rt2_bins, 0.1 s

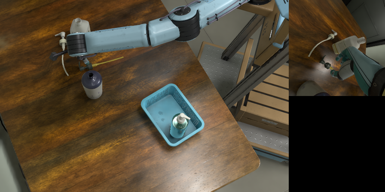R 804 398 95, -26 4 -96, 60 -78 -19, 23, tips 15 21 124, 15 73 125, 6 44 74, -10 40 66, -21 39 60. Camera 350 1121 1591, 10 -39 -91, -95 -32 3

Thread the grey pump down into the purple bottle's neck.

0 129 128 128 127 128 128 195 128 128 128 128 128 128 128 128 128 128 128 128 128 128 128
